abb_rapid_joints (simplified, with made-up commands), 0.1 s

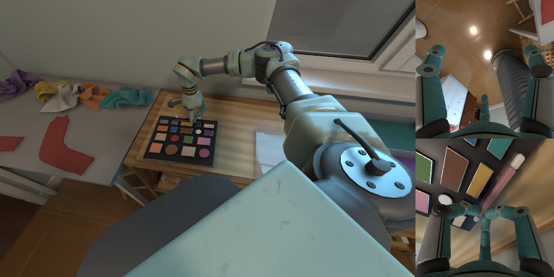R joints 83 40 -101 81 -122 93 -125, 549 -282 44, -4 -6 -100, 76 -65 0, 5, tips 0 -16 133, 5 6 131, -6 5 132. L joints 131 70 -111 86 -131 139 -83, 425 511 342, -1 0 -100, 70 -71 0, 142, tips 0 82 147, 71 -41 147, -71 -41 147. Torso joints 355. Base. Head -34 54. Camera 86 -40 599, 48 -33 -81, -56 -83 0
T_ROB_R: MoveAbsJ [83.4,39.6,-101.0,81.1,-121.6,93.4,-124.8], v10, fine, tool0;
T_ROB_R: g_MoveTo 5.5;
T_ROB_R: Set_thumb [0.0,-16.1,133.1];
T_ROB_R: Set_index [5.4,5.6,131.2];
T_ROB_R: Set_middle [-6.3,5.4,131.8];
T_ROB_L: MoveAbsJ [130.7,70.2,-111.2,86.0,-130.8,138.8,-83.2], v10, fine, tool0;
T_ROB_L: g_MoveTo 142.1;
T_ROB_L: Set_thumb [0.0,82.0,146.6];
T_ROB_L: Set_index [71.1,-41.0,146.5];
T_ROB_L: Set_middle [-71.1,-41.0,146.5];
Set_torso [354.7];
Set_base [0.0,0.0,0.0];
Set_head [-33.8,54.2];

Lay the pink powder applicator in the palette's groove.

T_ROB_R: MoveAbsJ [82.6,38.9,-101.4,80.2,-121.9,93.0,-124.6], v40, fine, tool0;
T_ROB_R: g_MoveTo 0.0;
T_ROB_R: Set_thumb [0.0,-3.8,124.1];
T_ROB_R: Set_index [-2.6,-5.4,121.2];
T_ROB_R: Set_middle [-4.3,-4.6,127.8];
Set_base [-0.1,-0.1,0.0];
